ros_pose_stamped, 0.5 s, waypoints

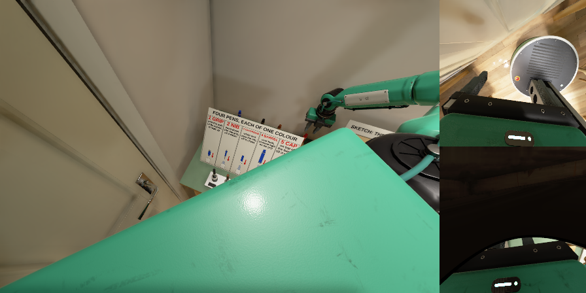R 377 -656 946, 0 0 -100, -74 -67 0, 30. L 131 288 706, 0 0 -100, 0 -100 0, 110. Base. Head -26 60. Camera 112 -32 1675, 45 -22 -87, -43 -90 0
right_pose: {position: {x: 0.3772, y: -0.6564, z: 0.9459}, orientation: {x: 0.914, y: -0.406, z: 0.001, w: 0.000}}
right_gripper: {position: 0.0300}
left_pose: {position: {x: 0.1308, y: 0.2884, z: 0.7055}, orientation: {x: -1.000, y: 0.000, z: -0.001, w: 0.000}}
left_gripper: {position: 0.1100}
base: {forward: 0.0000, left: 0.0000, turn_left: 0.000}
head: {pan: -0.450, tilt: 1.050}

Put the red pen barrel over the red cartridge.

right_pose: {position: {x: 0.3793, y: -0.6554, z: 0.8660}, orientation: {x: 0.914, y: -0.405, z: 0.001, w: 0.000}}
left_pose: {position: {x: 0.1303, y: 0.2886, z: 0.7062}, orientation: {x: -1.000, y: 0.000, z: -0.001, w: 0.000}}
base: {forward: -0.0001, left: 0.0000, turn_left: 0.000}
